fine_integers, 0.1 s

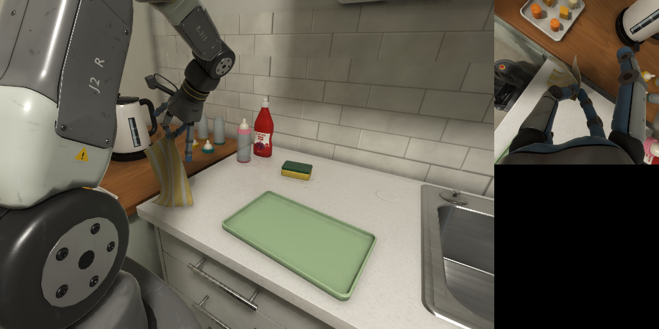R 373 252 188, -9 58 -81, 98 -8 -16, 0, tips 0 -4 123, 75 0 122, 0 7 125, -83 0 119. Camera -10 -222 384, 76 49 -43, 55 -84 2
37320,25220,18769,-19411,-16982,-4483,0,0,-438,12319,7549,0,12193,0,726,12477,-8297,0,11885

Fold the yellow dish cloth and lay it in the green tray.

40949,24767,17152,-19701,-15567,-3431,8,0,1370,11048,7542,0,12202,0,-2062,10414,-8540,0,11681
